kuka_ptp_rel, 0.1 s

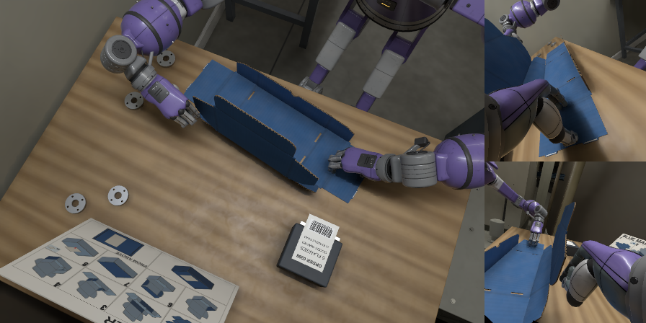R joints 92 39 -37 52 111 -95 -61, 575 -226 927, -19 40 -90, 29 89 34, 0, tips 21 44 80, 17 48 125, 6 44 75, -10 40 66. L joints 75 61 -56 114 92 -61 -41, 430 161 817, 0 0 -100, -16 99 0, 57, tips 15 -11 125, 21 -83 125, 4 -83 125, -12 -83 122. Torso joints 367. Base. Camera 818 95 1792, -23 -17 -96, -58 82 -1

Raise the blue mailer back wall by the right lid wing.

R: PTP_REL {A1 -1.42, A2 1.16, A3 0.57, A4 3.10, A5 0.57, A6 0.21, A7 0.78}
L: PTP_REL {A1 -0.01, A2 0.00, A3 0.01, A4 -0.08, A5 0.06, A6 0.00, A7 -0.10}
L: GRIP(42.6)
